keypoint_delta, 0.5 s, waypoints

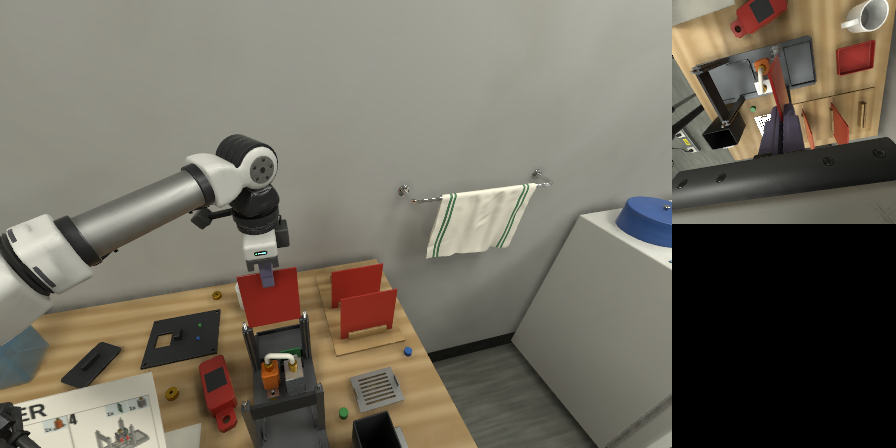R -123 386 388, -1 100 1, -24 -1 97, 2. Base. Camera 679, 0 57 82, 100 0 0

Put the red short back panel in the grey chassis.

R500590500499499505501499496 B500500500
